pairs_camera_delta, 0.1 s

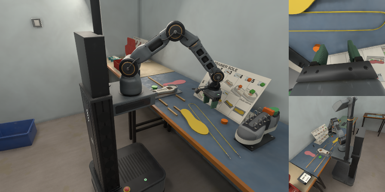R 403 47 1042, -2 89 46, -33 -44 84, 57. Base. Camera 599, 1 -89 -45

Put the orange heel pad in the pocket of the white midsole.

position x=+47 y=+27 z=-41 rotation rx=-0.4 ry=+0.9 rz=-0.2 | base forward=+0 left=+0 turn_left=+0.0
